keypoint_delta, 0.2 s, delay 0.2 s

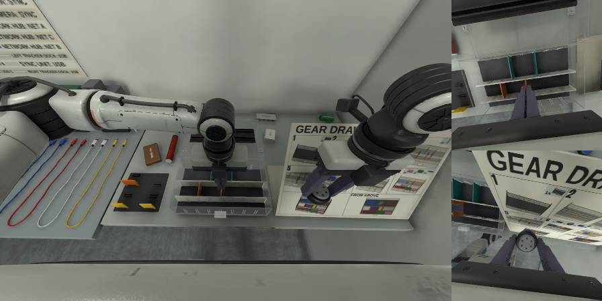R 234 359 154, 0 100 0, 100 0 0, 56. L -14 439 208, 0 100 -1, 100 0 -2, 2. Base. Head 0 52. Camera 516, 0 79 62, 100 0 0

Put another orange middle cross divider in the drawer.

R500500500507500501493500500 L499503503495500498504500498 B500500500 E501500
